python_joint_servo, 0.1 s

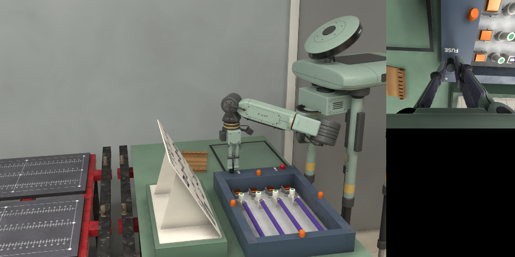R joints -67 107 71 106 68 103 148, 661 79 931, -1 0 -100, 22 98 0, 19. Torso joints 554. Base. Camera 1512 1645 1675, -38 -87 -32, -91 41 -2
arm.servo_j([-1.162, 1.862, 1.245, 1.854, 1.189, 1.796, 2.577])
arm.gripper.move(0.019)
torso.move(0.554)
base.move(0.000, 0.000, 0.000)

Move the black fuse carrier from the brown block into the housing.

arm.servo_j([-1.162, 1.859, 1.247, 1.854, 1.193, 1.794, 2.587])
arm.gripper.move(0.033)
